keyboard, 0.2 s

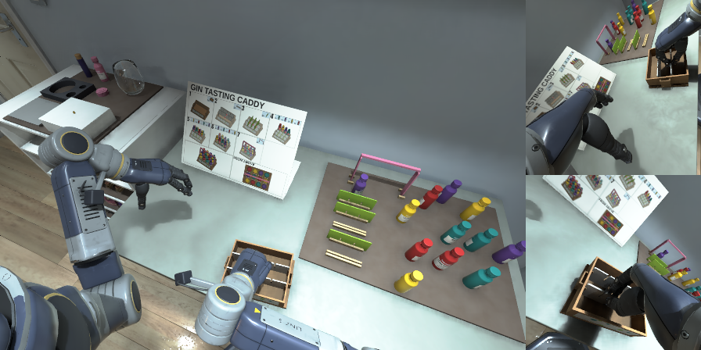R -36 649 202, 2 100 6, 36 -7 93, 0, tips 16 39 124, 25 51 126, 6 54 125, -11 43 56, -22 42 51. L -249 528 352, 0 100 0, -92 0 -39, 96, tips 15 12 123, 21 -106 124, 4 -106 125, -13 -107 122, -28 -104 102. Base. Camera 710, 0 78 63, 100 0 0

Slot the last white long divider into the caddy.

R> thumb -2 -9 2 index 2 5 1 middle 0 5 1
